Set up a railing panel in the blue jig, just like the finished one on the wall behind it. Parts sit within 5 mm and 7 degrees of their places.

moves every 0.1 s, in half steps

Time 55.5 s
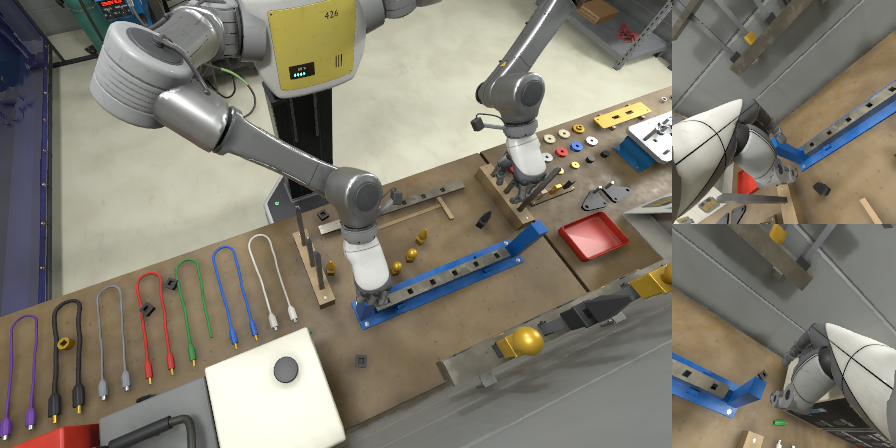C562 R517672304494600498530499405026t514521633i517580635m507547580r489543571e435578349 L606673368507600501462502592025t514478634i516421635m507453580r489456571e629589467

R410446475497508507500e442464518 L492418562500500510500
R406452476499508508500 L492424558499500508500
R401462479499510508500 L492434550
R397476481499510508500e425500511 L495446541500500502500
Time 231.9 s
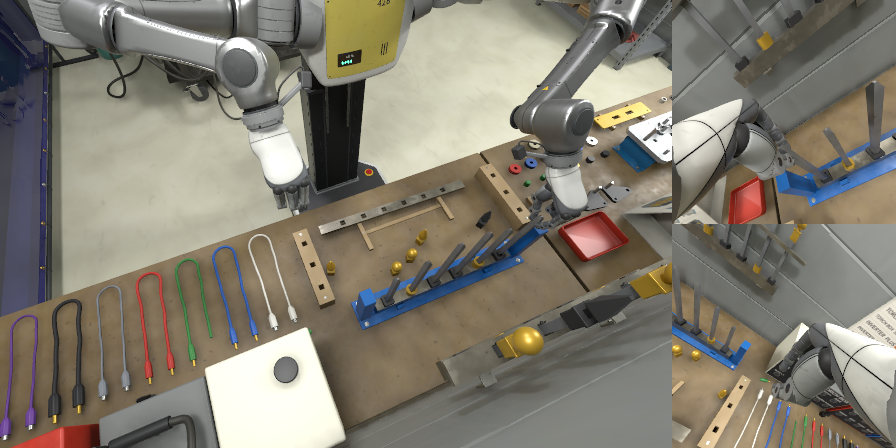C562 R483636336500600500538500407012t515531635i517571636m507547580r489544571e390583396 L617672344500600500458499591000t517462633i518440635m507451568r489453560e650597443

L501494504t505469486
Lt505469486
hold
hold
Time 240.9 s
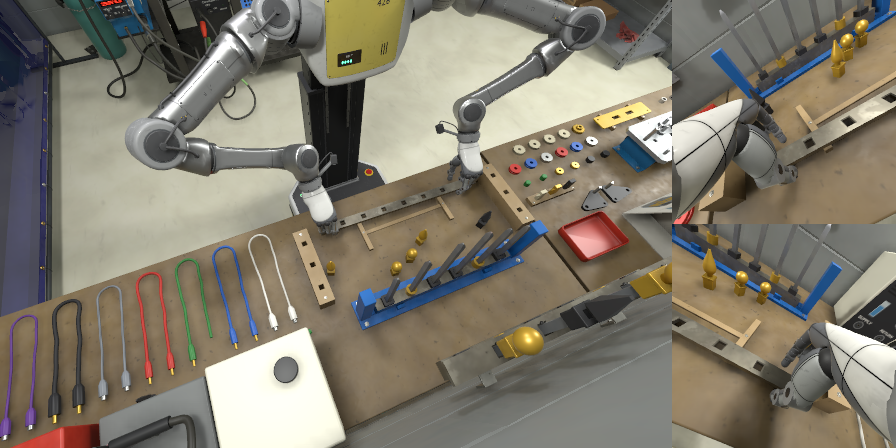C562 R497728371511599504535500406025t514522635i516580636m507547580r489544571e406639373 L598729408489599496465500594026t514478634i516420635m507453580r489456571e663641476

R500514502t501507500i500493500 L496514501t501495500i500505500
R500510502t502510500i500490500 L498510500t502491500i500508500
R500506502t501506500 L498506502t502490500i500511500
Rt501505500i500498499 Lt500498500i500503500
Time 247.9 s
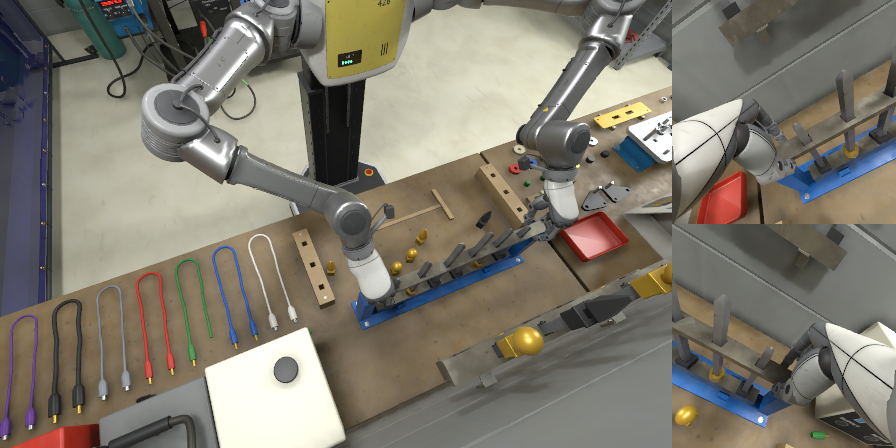C562 R527691308512599504537500407012t516532634i517571636m507548568r489546560e432610358 L626692348489599495462500592013t515469634i517429635m507452568r488453560e657610451

R498496502 Lt504469488
L499496504t504469487
R498494502 L499494504t504469488
Lt504469488
Lt504469488
Lt504469488
Lt504469488
Lt504469488
Lt504469488
Lt504469488
Lt504469488
R498498502t504520494i503478493 L498498502t502480494i502520494
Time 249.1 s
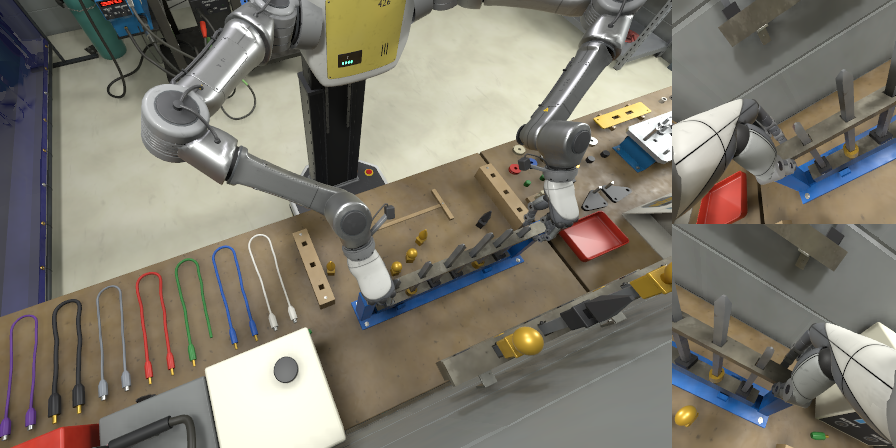C562 R527691308512599504537500407012t515532634i517571636m507548568r489546560e432610358 L626692348489599495462500592013t515469634i517429635m507452568r488453560e657610451

Rt500504499i500496499 Lt500497499i500503499
Rt500499500i500501500 Lt500501500i500499500
hold
Ri501500500 Li501500500
Rt500500499i500501500 Lt500501500i501500500
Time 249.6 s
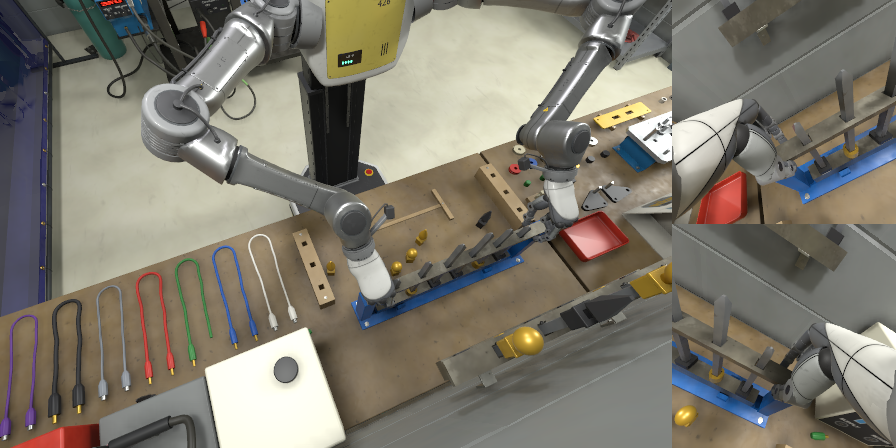C562 R527691308512599504537500407015t515530634i518574636m507548568r489546560e432610358 L626692348489599495462500592016t515471634i517427635m507452568r488453560e657610451

Rt499497500i500503500 Lt499503500i500497500
Rt499492500i500507499m500499505r500498505 Lt499508500i500493500m500501505r500502504
Rt498492500i499506499m500499506 Lt499507500i499493500m500502508r500501505
Rt499495500i499503499m500500506r500500507 Lt499504500i499497500m500501509r501501506
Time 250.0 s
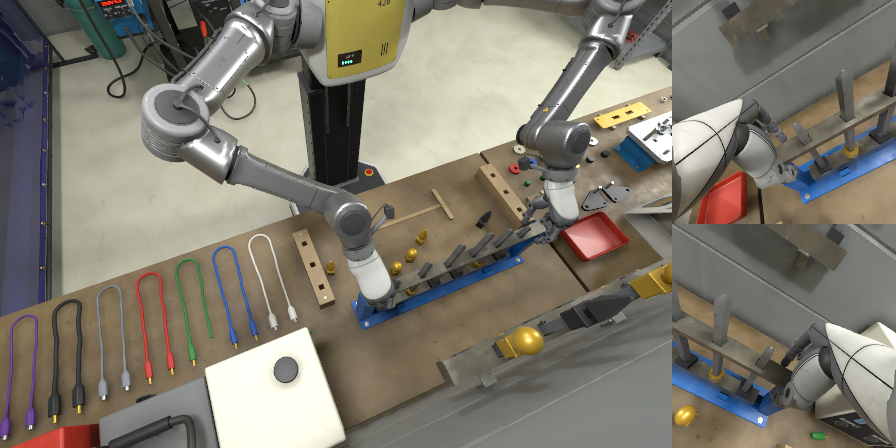C562 R527691308512599504537500407024t514523634i517580635m507547572r489544564e432610358 L626692348489599495462500592025t514477634i517421635m507453572r488455563e657610451

Rt500499500i499500500m500500506r500499506 Lm500500507r501501506
Rm500500506r500499506 Lr500501505
Lm499500503r500502504
hold
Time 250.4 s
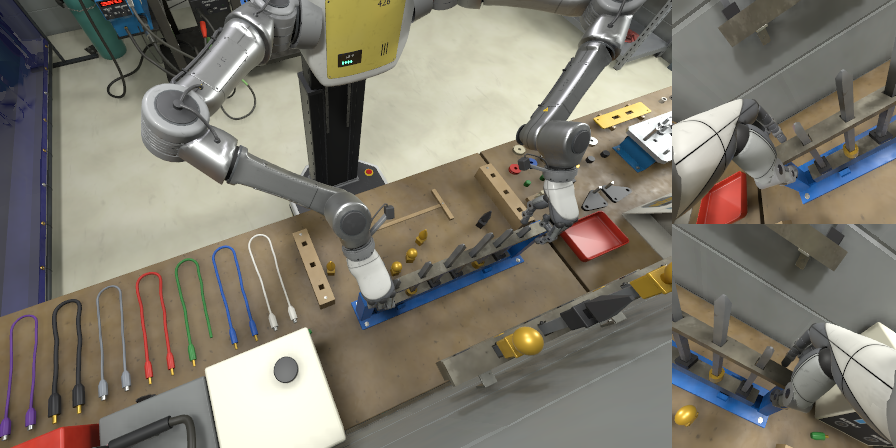C562 R527691308512599504537500407025t514522634i516580635m507547579r489543571e432610358 L626692348489599495462500592026t514478634i516420635m507453580r489456570e657610451

R498490502 L501490504m500500501
R494476503 L503474506
R491454506500500502500 L504454511
R489430508 L506434523
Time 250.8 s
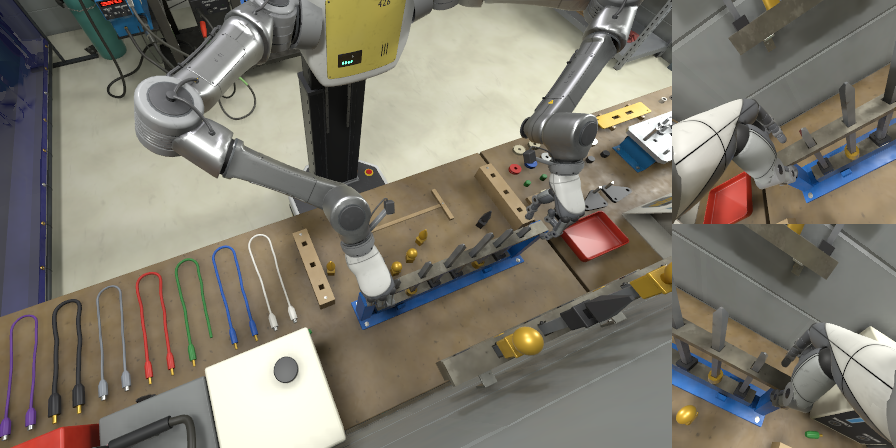C562 R526687308511599504537500407025t514522634i516580635m507547580r489543571e431606359 L626687349489599495462500592026t514478634i516420635m507453580r489457571e657607453

R491420518500498502500t500498500i500502500 L509424541502500498500
R496426533499496504500e496448513 L511422561503500495500e509444549
R503444550497494509500 L511426577503500493500e509446563
R510468567496494511500 L515432587503500491500e511456575
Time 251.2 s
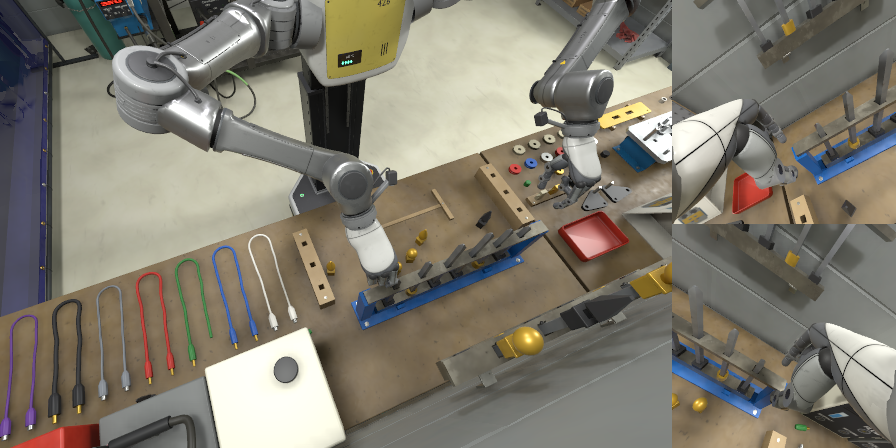C562 R525671316507600503540500408028t514520634i516582635m507548580r489543571e428596362 L629669363493600496462501592026t514478634i516420635m507453580r489457571e660596466

R518494582494492513500 L516440591505500493500e510462581
R528522589495490515500 L518446592505500493500e504464581
R533548584493488516500 L520450592505500493500
R539568572493488516500 L518454590505500493500
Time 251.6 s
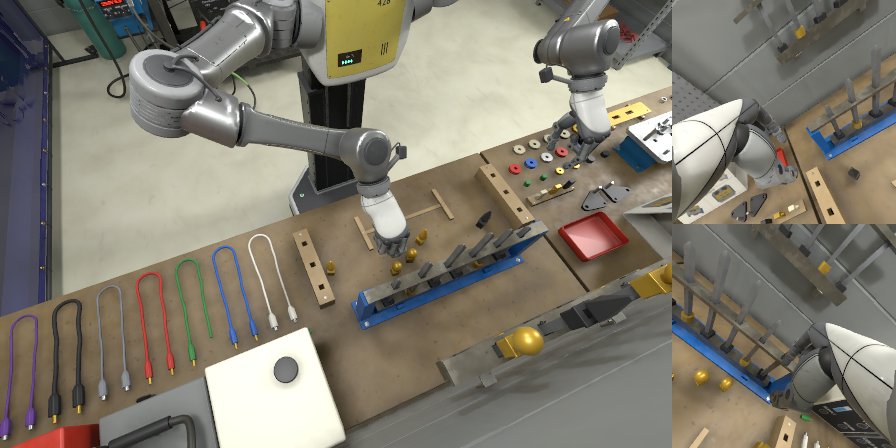C562 R531677334496600497547499412028t514520634i516582635m507548580r489543571e434596360 L634657383498600497462502592026t514478634i516420635m507453580r489457571e662589486

R540582558495490515500 L514460581
R542590541494490513500e583558474 L510466569504500497500
R541594525492490512500e579558478 L504474556
R537590512492490510500 L499480541
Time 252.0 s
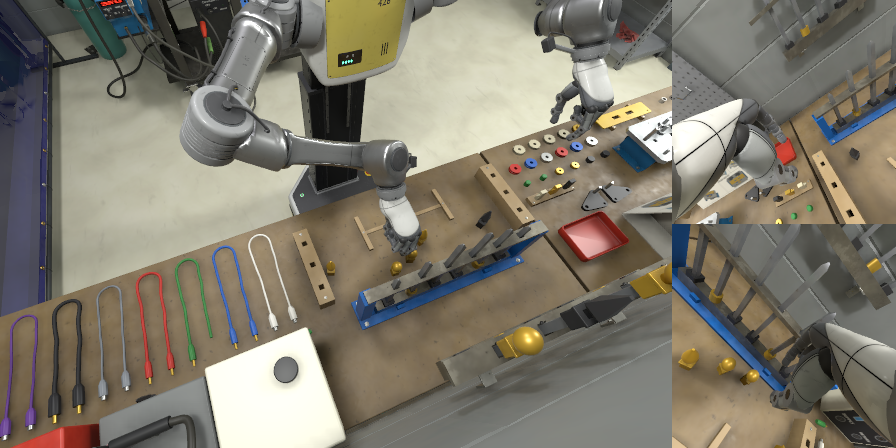C562 R541697341486599492553500415028t514520634i516582635m507548580r489543571e451608354 L636651397500600498462501592026t514478634i516420635m507453580r489457571e661587502

R533580500493492509500 L499486527
R525568494495492507500
R518552489495494505500
R511534484494496503500 L496498501
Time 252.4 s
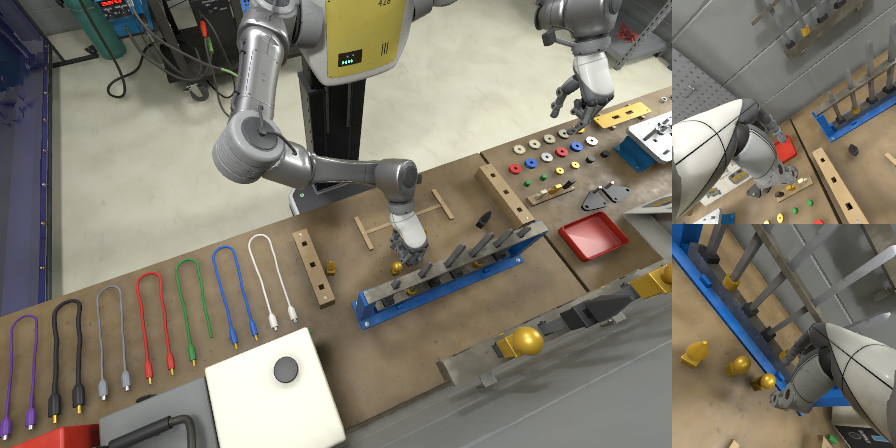C562 R546711339481597487557500418028t514520634i516582635m507548580r489543571e462619352 L637650399500600499462501592026t514478634i516420635m507453580r489457571e661587506

R504518487496498503500e518510499
R501506494498498500500
hold
hold
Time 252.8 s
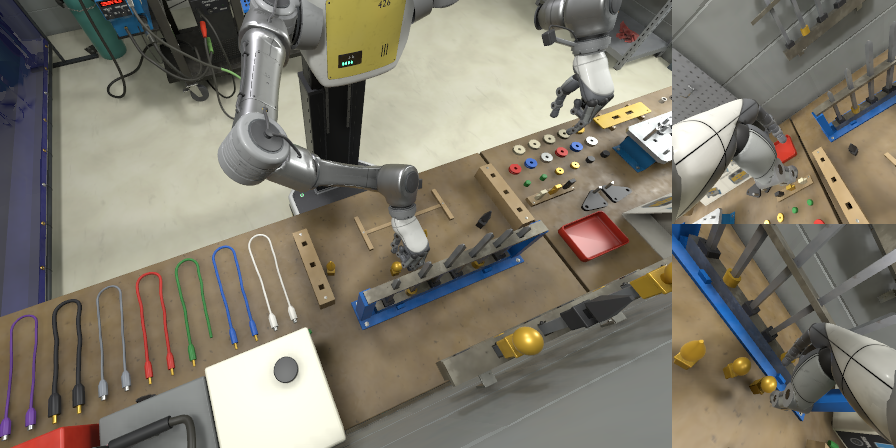C562 R547713337480597486558500419028t514520634i516582635m507548580r489543571e464620352 L636650399500600499462501592026t514478634i516420635m507453580r489457571e660588506

hold
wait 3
R496498501 L494496501
hold
hold
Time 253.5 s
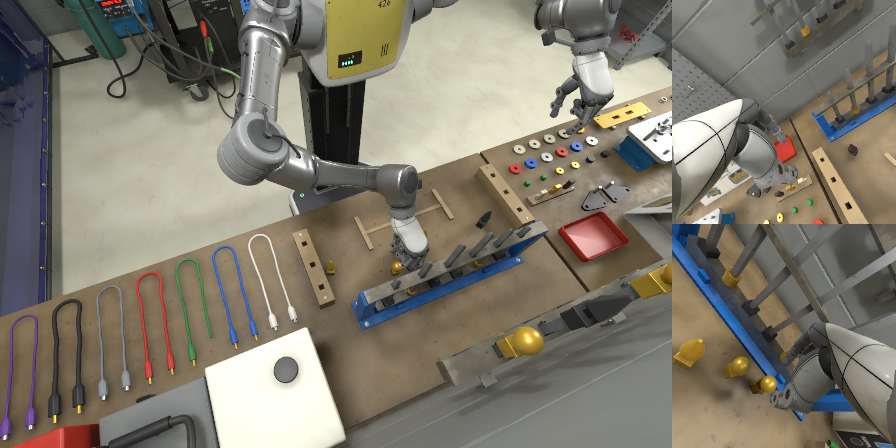C562 R547713337480597486558500419028t514520634i516582635m507548580r489543571e463620352 L636650399500600499461501592026t514478634i516420635m507453580r489457571e660588506

L496498501
hold
R496504501
R492514499
R490522500
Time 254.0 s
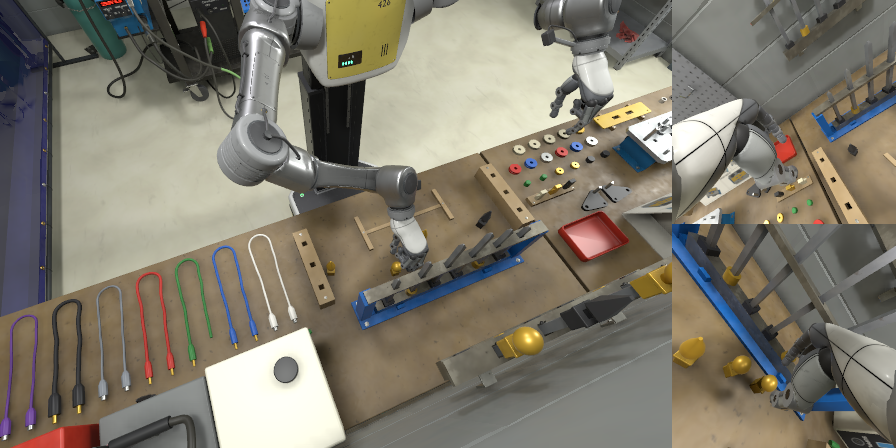C562 R546714337480597486558500419028t514520634i516582635m507548580r489543571e463622352 L636650399500600499462501592026t514478634i516420635m507453580r489457571e660588506

R489526498
R491528497
R491526497
R493520497t500503500i500497500
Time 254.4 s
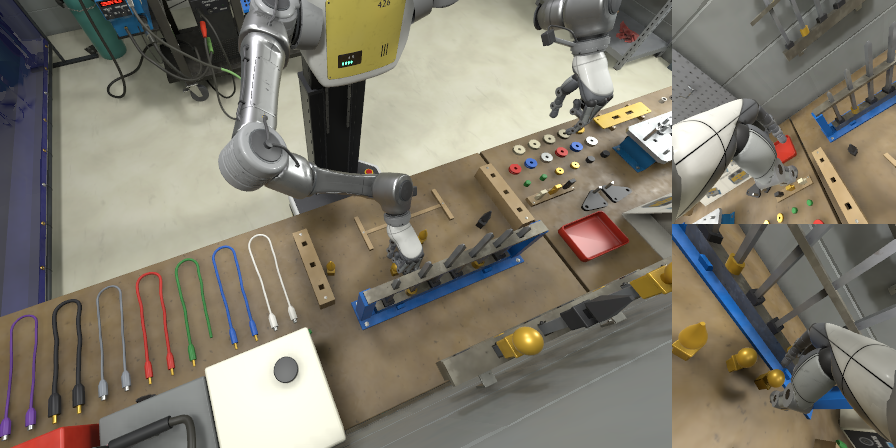C562 R545720336480597486558500419028t514520634i516582635m507548580r489543571e462626352 L636650399500600499462501592026t514478634i516420635m507453580r489457571e660588506

R494514499t501506500i500494500
R496508499t502509500i500491500e508502501
Rt502510500i500490500e508500501
R498500502i500492500
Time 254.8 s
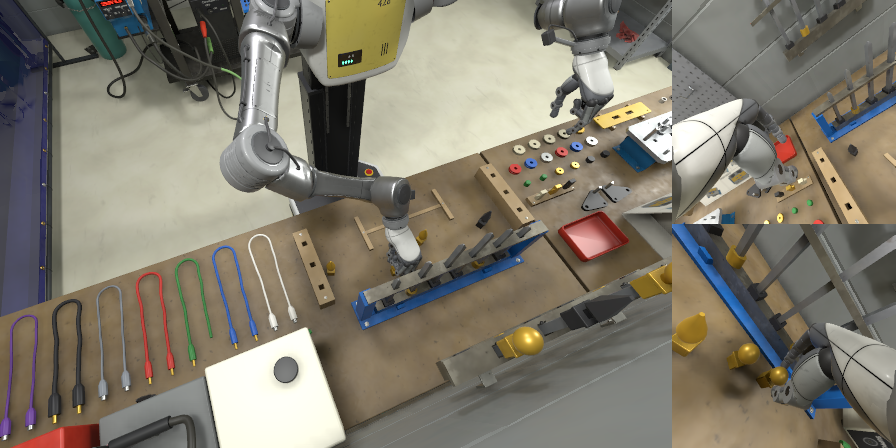C562 R544723336480597486558500419015t515529634i516573636m507548580r489543571e463627353 L636650399500600499462501592026t514478634i516420635m507453580r489457571e661587506

Rt500502500i501496499
Rt500506498i501492497m500500497r500500497
R496500501t501510497i502489496
Rt500510497i501490497m500500496r500500497
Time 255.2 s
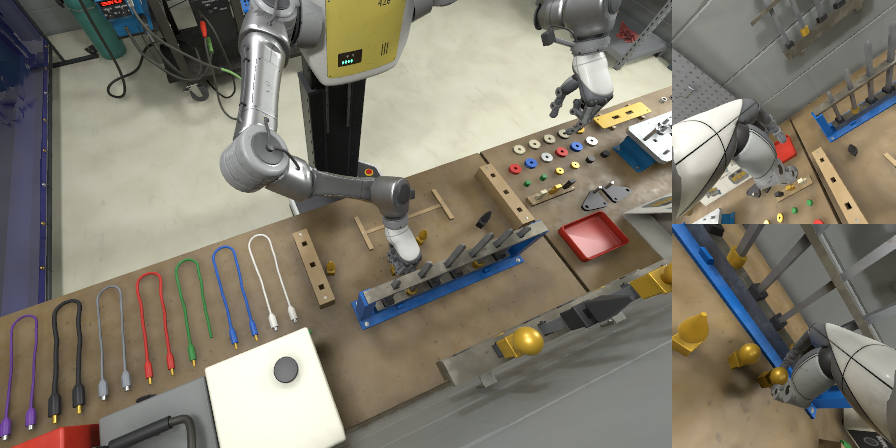C562 R544723336480597486558500419013t515530634i517571635m507548577r489544569e463628353 L636650399500600499462501592026t514478634i516420635m507453580r489457571e661587506

Rt500512497i501489498m500500497r500500497
Rt501511497m500500497r500500497
Rt501511498m500500497r500500497
Rt501511497m500500497r500501497
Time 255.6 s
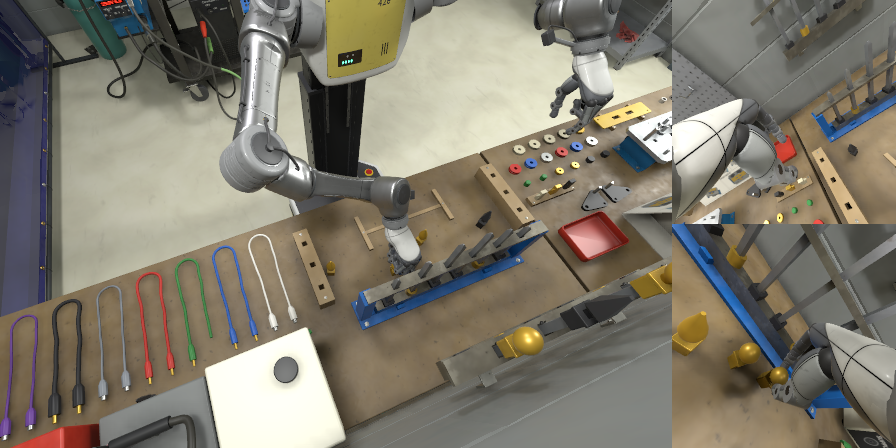C562 R544723336480597486558500419013t515530634i516571635m507548574r489544565e463628353 L636650399500600499462501592026t514478634i516420635m507453580r489457571e661587506

R498494502t501511498m500500497r500501497
R496480503t501511497m500500497r500501497
R491464506t500511497m500500497
R480452516t500511497m500500497r500501498
